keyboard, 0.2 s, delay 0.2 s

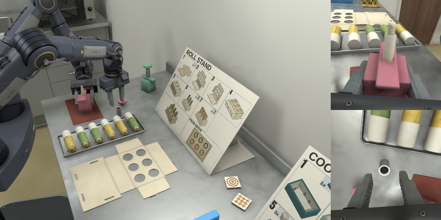R -204 659 995, 0 100 0, -74 0 -67, 40. L -345 681 1014, 18 26 -95, -98 0 -18, 51. Base. Camera 1610, 0 58 82, 100 1 0

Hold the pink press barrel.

L> f2 x10
